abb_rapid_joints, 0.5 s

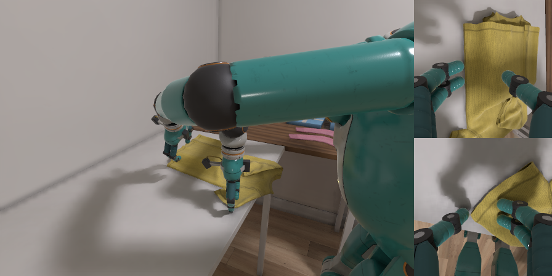R joints 88 2 -88 68 -98 76 -25, 380 139 800, 0 -4 -100, 33 -94 3, 36, tips 0 -27 146, 12 26 147, -12 26 147. L joints 79 48 -79 77 -73 40 -62, 592 72 896, 26 -57 -78, -17 -82 54, 49, tips 0 33 146, 12 -32 147, -12 -32 147. Torso joints 486. Base. Camera 158 694 1229, 44 -82 -37, -88 -48 -1
T_ROB_R: MoveAbsJ [88.2,2.4,-87.7,67.6,-97.8,76.0,-25.2], vmax, fine, tool0;
T_ROB_R: g_MoveTo 35.7;
T_ROB_R: Set_thumb [0.0,-27.0,145.9];
T_ROB_R: Set_index [11.5,25.8,146.8];
T_ROB_R: Set_middle [-11.5,25.7,146.6];
T_ROB_L: MoveAbsJ [79.1,48.5,-79.5,77.2,-73.0,40.3,-61.5], vmax, fine, tool0;
T_ROB_L: g_MoveTo 48.8;
T_ROB_L: Set_thumb [0.0,33.5,145.8];
T_ROB_L: Set_index [11.5,-32.4,147.0];
T_ROB_L: Set_middle [-11.5,-32.3,146.9];
Set_torso [486.3];
Set_base [0.0,0.0,0.0];

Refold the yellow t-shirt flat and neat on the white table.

T_ROB_R: MoveAbsJ [87.9,2.5,-88.0,67.4,-98.0,75.6,-25.4], vmax, fine, tool0;
T_ROB_R: g_MoveTo 26.6;
T_ROB_R: Set_thumb [0.0,-21.1,143.8];
T_ROB_R: Set_index [11.5,21.6,145.7];
T_ROB_R: Set_middle [-11.5,21.8,145.6];
T_ROB_L: MoveAbsJ [79.1,48.4,-79.4,77.1,-73.0,40.3,-61.5], vmax, fine, tool0;
T_ROB_L: g_MoveTo 49.4;
T_ROB_L: Set_thumb [0.0,33.8,145.9];
T_ROB_L: Set_index [11.5,-32.8,147.0];
T_ROB_L: Set_middle [-11.5,-32.6,146.9];
Set_base [0.1,0.0,0.0];
